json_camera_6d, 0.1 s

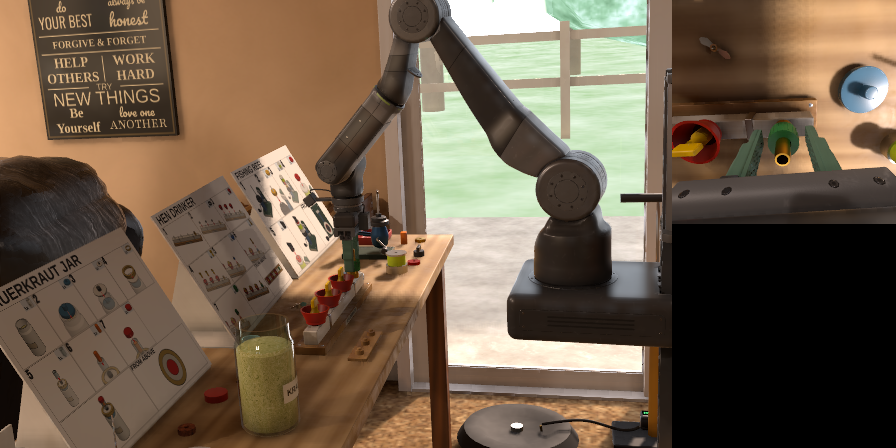R 35 86 1939, 7 97 23, 21 -23 95, 48. Base. Camera 1409, -7 -97 -23
{"arm": {"position": [0.035, 0.086, 1.939], "rotation": [-0.975, 0.016, 0.223, 0.213, -0.235, 0.948], "gripper": 0.048}, "base": [0.000, 0.000, 0.000]}

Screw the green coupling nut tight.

{"arm": {"position": [0.035, 0.087, 1.939], "rotation": [-0.964, 0.122, -0.236, -0.257, -0.204, 0.945], "gripper": 0.048}, "base": [0.000, 0.000, 0.000]}
